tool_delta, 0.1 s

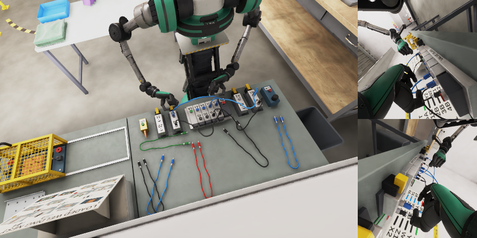R -125 892 519, 32 24 -91, 94 -2 33, 12, tips 18 28 106, 17 66 108, 6 44 69, -10 41 61, -22 40 55. L 150 883 593, -3 15 -99, 100 2 -3, 12, tips 17 -28 107, 17 -66 108, 7 -43 74, -10 -40 66, -21 -39 60. Base. Camera 992, -8 89 45, 100 9 0

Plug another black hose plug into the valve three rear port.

R487500490500500500500t500499500i500500500m500500504r500500502l501500502 L500500500500500500501t500500500i500499500m500500500r500500500l500500500 B500500500
